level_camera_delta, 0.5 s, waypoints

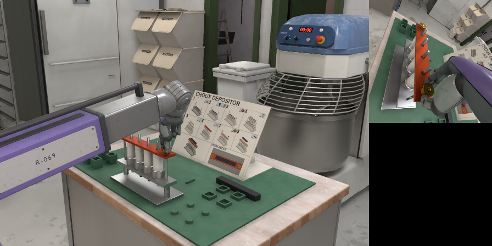R -60 450 1174, 1 100 -1, -23 1 97, 22, tips 14 28 122, 24 65 123, 6 65 123, -8 28 66, -17 31 57. Base. Camera 1550, 0 30 95, 100 0 0

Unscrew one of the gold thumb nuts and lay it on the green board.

R501495500501482501485t502516495i499490498m499490497r500500497l500500500 B500500500
